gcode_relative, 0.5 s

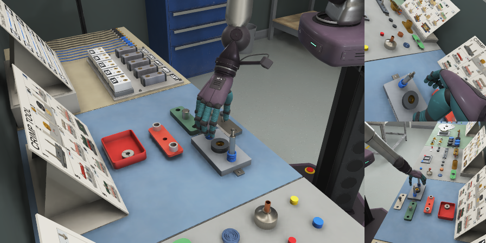R 461 258 881, 0 0 -100, 60 80 0, 76, tips 14 1 125, 21 92 126, 4 92 126, -13 92 122, -27 93 108. Camera 580 995 1401, -2 -83 -56, -100 5 -4

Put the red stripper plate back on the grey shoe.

G91 G1 X68.4 Y-24.3 Z28.2 A0.0 B-0.1 C-8.7 S77.1
M100 (little) -0.4 1.5 -1.0
